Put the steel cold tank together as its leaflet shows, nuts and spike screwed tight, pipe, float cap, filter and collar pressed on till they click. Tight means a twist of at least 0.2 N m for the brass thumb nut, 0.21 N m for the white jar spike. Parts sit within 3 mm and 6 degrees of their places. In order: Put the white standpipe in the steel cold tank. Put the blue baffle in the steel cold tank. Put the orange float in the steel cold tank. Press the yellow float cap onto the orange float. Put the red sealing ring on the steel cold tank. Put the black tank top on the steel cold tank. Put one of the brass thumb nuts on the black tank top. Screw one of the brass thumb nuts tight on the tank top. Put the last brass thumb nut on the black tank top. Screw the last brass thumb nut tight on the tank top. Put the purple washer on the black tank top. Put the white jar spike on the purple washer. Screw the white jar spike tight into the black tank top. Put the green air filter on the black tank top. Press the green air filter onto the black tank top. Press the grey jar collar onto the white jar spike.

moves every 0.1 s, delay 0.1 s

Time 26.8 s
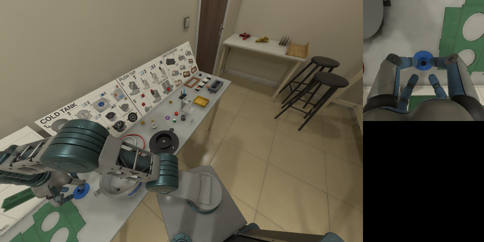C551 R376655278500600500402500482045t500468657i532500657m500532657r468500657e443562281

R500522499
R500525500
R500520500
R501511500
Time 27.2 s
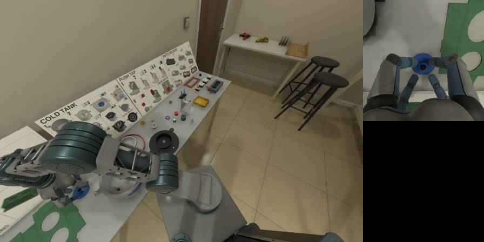C551 R377662278500600500402500482045t500468657i532500657m500532657r468500657e441564281

R501504500
hold
hold
Rt500504500i496500500m500496500r504500500
hold
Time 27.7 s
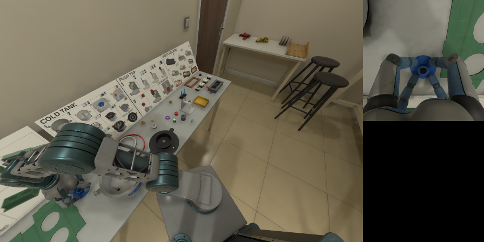C551 R377665278500600500402500482045t500468657i532500657m500532657r468500657e440565281

Rt500504500i496500500m500495500r504500500
Rt500504500i496500500m500495500r504500500
Rt500504500i496500500m500496500r504500500
Rt500504500i496500500m500495500r504500500
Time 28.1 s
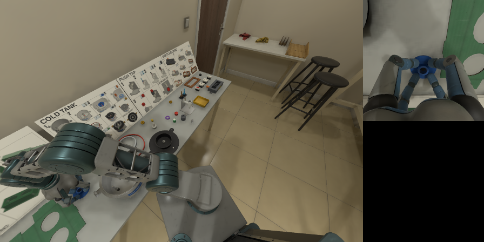C551 R377665278500600500402500482036t500472657i528500657m500527657r472500657e440565281

Rt500504500i496500500m500495500r504500500
Rt500504500i496500500r504500500
Rt500504500i496500500m500495500r504500500
Rt500499500i496500500m500501500r501500500
Rt500499500i496500500m500501500r499500500
Rt500504498i496500498m500494497r506500498
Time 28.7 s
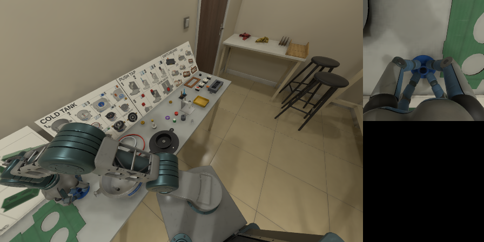C551 R377665278500600500402500482027t500477658i521500658m500523658r476500658e440565281

Rt500511496i487500494m500484493r515500494
Rt500512495i485500492m500482492r518500492
hold
R500498500i485500492m500483492r517500492
R500488501t500511495
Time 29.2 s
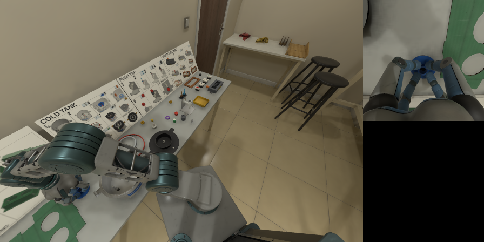C551 R377665278500600500402500482022t500479657i519500657m500520657r478500657e440565281

R502476501r518500491
R508463502
R515455503
R523454505t500512495i484500492m500482491r519500491
